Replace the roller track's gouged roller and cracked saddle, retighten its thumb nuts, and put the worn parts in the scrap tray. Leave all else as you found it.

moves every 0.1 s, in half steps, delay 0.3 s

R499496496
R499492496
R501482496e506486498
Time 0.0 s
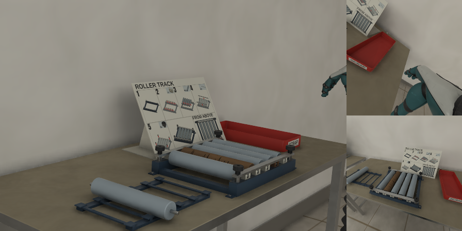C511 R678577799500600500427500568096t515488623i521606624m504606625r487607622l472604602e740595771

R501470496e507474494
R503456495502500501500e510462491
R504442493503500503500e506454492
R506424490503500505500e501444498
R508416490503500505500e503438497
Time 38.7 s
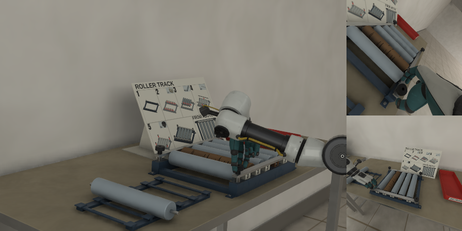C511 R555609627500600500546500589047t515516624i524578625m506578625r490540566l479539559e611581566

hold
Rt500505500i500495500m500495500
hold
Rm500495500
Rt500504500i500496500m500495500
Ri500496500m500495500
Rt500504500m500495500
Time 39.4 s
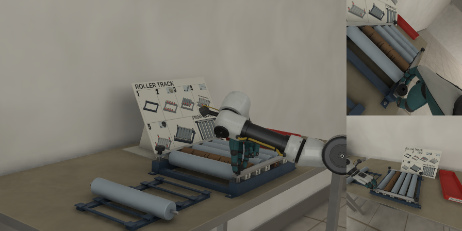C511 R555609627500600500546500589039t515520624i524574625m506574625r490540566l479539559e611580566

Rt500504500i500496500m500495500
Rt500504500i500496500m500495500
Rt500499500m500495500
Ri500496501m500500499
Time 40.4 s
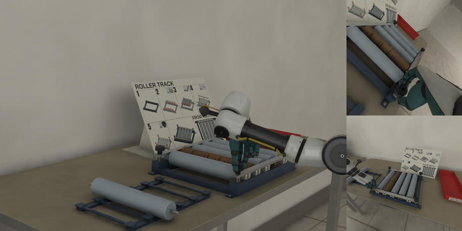C511 R555609627500600500546500589026t515525624i524566625m506565625r490540566l478539559e611580566

R501496498500492500500l500500498
R501496498500484500500r500500497l500500498
R499496498500472500500
R499496498502462499500t502529489r500501497l500501498
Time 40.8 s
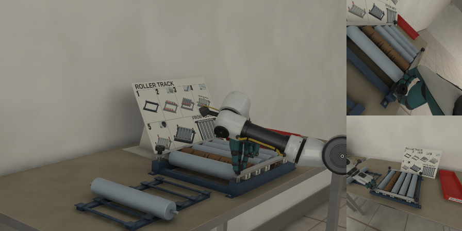C511 R555609627500600500546500589023t515526624i524565625m506565625r490540562l479540556e611580566

R499496498502458499500
R501496498500456500500t502531488i497486495m499483492r500501498l500501498
R499494498500456500500t501529489i498487495m499484493r500501498
R501496498501456502500i498487496l500501499
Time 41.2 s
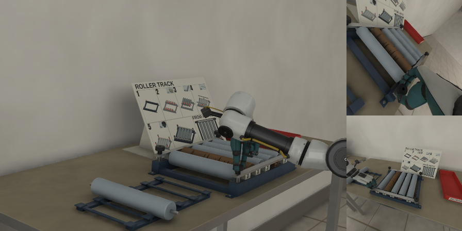C511 R555609627500600500532500595023t516526624i524565625m507564625r490541559l479540554e614583565

R501494498501458502500r500501499l500501499
R501494498501458502500
R499494498500458500500
R499494498500456500500
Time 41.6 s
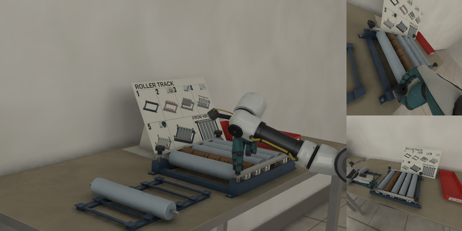C511 R555609627500600500503500600023t515527624i524565625m506564625r490542557l479541552e619586563

R499494498500456500500
R501494498500456500500
R501494498501458502500
R501494498501458502500t501530488i497486495m499483492r499501499
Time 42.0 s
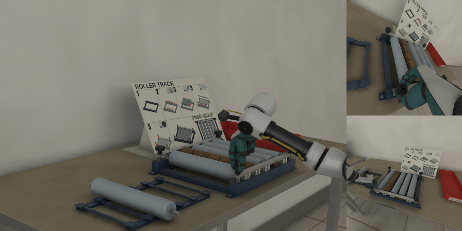C511 R555609627500600500475501597023t515527624i524565625m506564625r490542556l478542551e624588563

R501494498500458500500t501528490i497487496m499484493
R501494498500456500500t501530488i498486495m499483492
R501494498500456500500t502534486i498484494m500481491
R501492498500456500500t502538483i497482493m500480490
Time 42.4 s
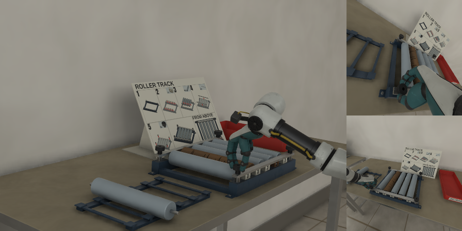C511 R555609627500600500449500586023t515527624i524565625m506564625r490542556l478542551e629591565

R501492498500458500500t502536484i497483494
R501492498500458500500t501530489i498486496m499483493
R501492498501458502500t501534486i498484495m498481491
R501492498501458502500t502538484i497482494m498479490
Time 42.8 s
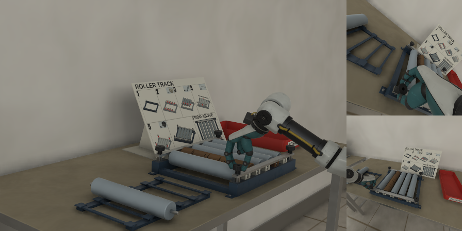C511 R555609627500600500426500568022t515527624i524565625m507564625r490543556l478542551e634592571

R501492498500458500500t503539482i496482493m499478489
R501492498500458500500
R501492498498456501500t502539482
R501492498498456501500
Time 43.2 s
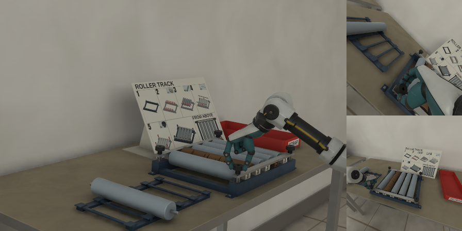C511 R555609627500600500410500544022t515527624i525565625m505564625r490543556l478542551e638592578

R503492497500456500500
R503492495500458500500
R503492497500458500500
R503492497498458501500
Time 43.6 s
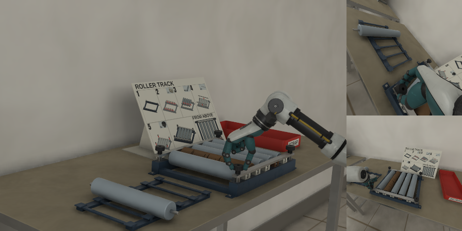C511 R555609627500600500401500517023t515527624i524565625m509564626r490543556l478542551e642590586

R501492498500456500500
R501492498500458500500
R503492497500458500500
R503490497500458500500t505539482m496477488
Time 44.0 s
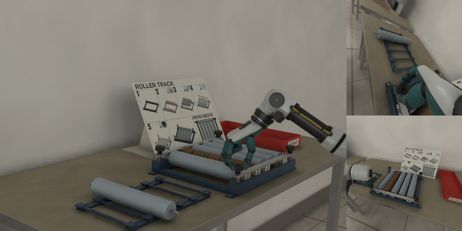C511 R555609627500600500401500489023t514527624i524565625m509565626r490543556l478542551e643588594

R503490497499456498500
R501490498499456498500
R501490498500456500500
R501490498500458500500
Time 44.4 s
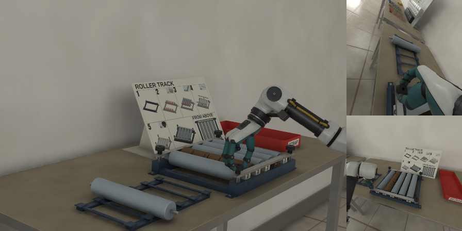C511 R555609627500600500408500462022t514527624i524565625m508565626r490543556l478542551e641584599

R501490498500458500500
R501490498500458500500
R501490498500456500500
R501490498500458500500
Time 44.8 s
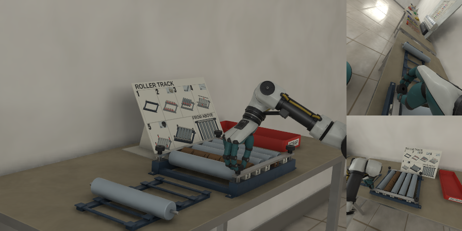C511 R555609627500600500422500437022t515527624i524565625m506565626r490543556l478542551e636581603

R501490498500464500500
R501490498500474500500
R501490498500486500500
hold
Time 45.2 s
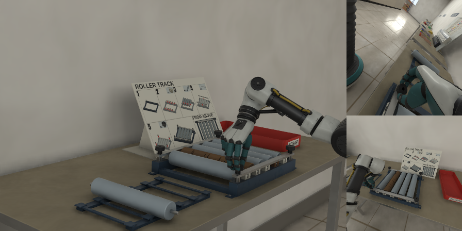C511 R555609627500600500443500418022t515527624i524565625m506565626r490543556l478542551e629577604

hold
R501494498t502530488i498486495m499482491
R501498498502502499500t500511498i499495499m500494498
R501498498502516499500t500499500i500501500m500501500
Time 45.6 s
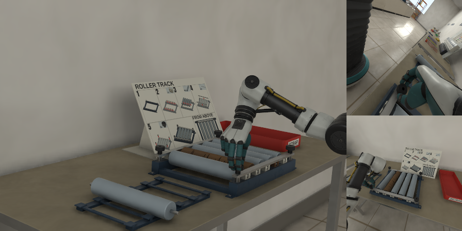C511 R555609627500600500453500411022t516527624i524565625m506564626r490543556l478542551e626575605

R501498498500534500500t500497500i500503500m501503500
R502498499500556500500t500496500i500505500m500505500
R501498498500574500500t500488499i499514499m500513499r500498504l500498504
R503500495500584500500t500490500i499512500r500499504l500499503
R503498495500586500500t500494500i500506500m501507500r500498507l501498506
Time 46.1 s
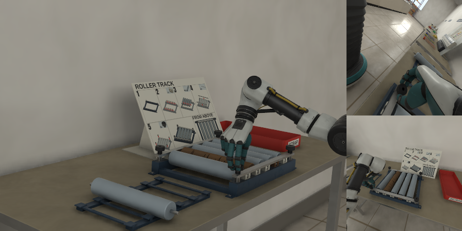C511 R555609627500600500445500416027t515525625i524567625m506567626r490543556l478542551e628577604

R501498496500586500500i500499500l500500503
R499498496500586500500t500501500i500498500m500499500r500500503l500500503
R499498496500586500500m500499500r500500502l500500502
R499496498500586500500r500500502
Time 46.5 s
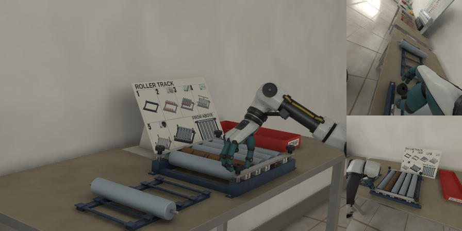C511 R555609627500600500411500454049t515515624i523580625m506579625r490541560l478540555e640583601

R501498498502586499500
R501498498502586499500r500500502l501500501
R501498496502586499500
R499498496501588498500l500499501
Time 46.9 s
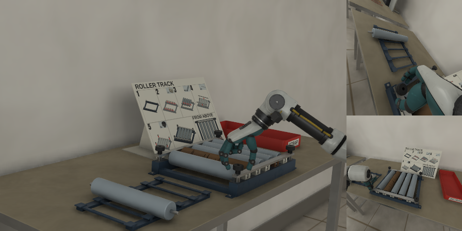C511 R555609627500600499400500509047t515515624i524578625m506578625r490541564l478540558e642590589

R499498496501588498500l500499501
R499498496501586498500
R501500496501586498500
R499500496499586498500
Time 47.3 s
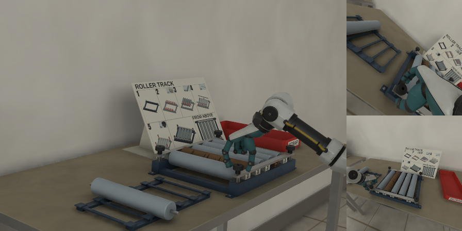C511 R555609627499600500421500562047t515515624i523578625m506578625r490540566l479540559e636592573

R499498496499586498500
R499496498499586498500
R499496498501588498500
R499498498502584499500
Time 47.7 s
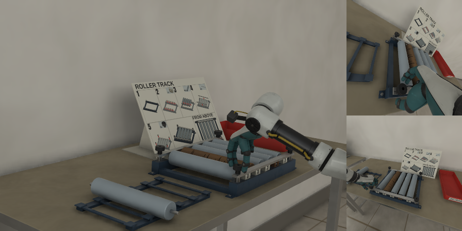C511 R555609627499600500467500594047t515515624i523578625m506578625r490540566l479539560e626589563

R499498498502570499500
R501496498500552500500
R501496498500530500500
hold
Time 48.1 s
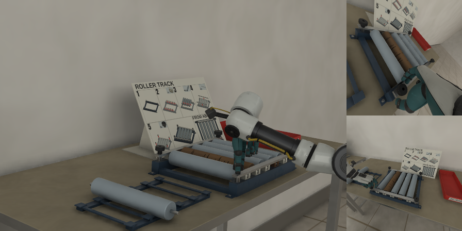C511 R555609627500600500523500597047t515515624i523578625m506578625r490540566l479539560e616584564

hold
hold
Rt500505500i500495500m500495500
R501496498
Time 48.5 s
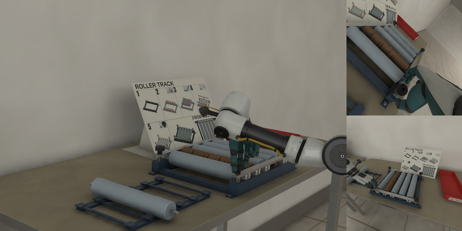C511 R555609627500600500546500589047t515515624i523578625m506578625r490540566l479539560e611581566

Rm500495500
Rt500504500i500496500m500495500
Rt500504500i500496500m500495500
Rt500504500i500496500m500495500
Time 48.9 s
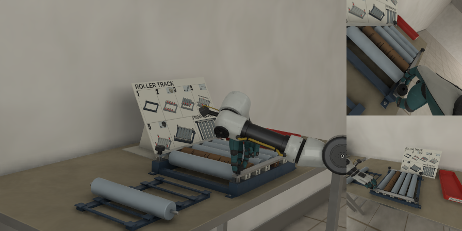C511 R555609627500600500546500589039t515519624i523573625m506573625r490540566l479539560e611580566

Rt500504500i500496500m500495500
Rt500504500i500496500m500495500
Rt500501500i500496500m500495500
Rt500499500i500496500m500500499
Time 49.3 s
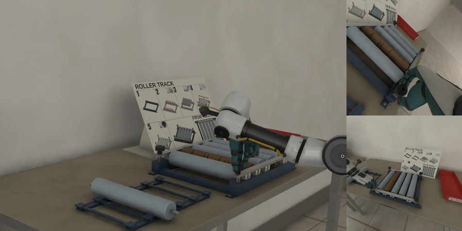C511 R555609627500600500546500589030t515523624i523569625m506568625r490540566l479539560e611581566

Rt500509498i500497499m500495498r500500499l500500499
Rt502526492i499490497m499488495r500500497l501500498
Rt504537485i498484494m499482492l501500497
Rt503530490i498488496m499486494r500500497
Ri498487496m500485494r500500497l501500497
Rr500500497
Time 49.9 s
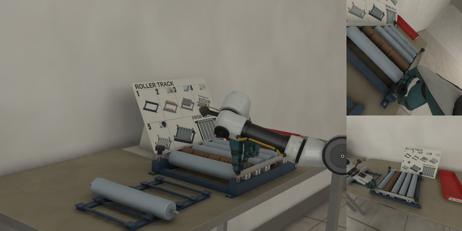C511 R555609627500600500546500589024t515526624i524565625m506565625r490540565l479539559e611581566

Rr500500497l501500498
R499496498500496500500r500501497l500500498
R499496498500490500500
R499496498500478500500r500501497l500501498
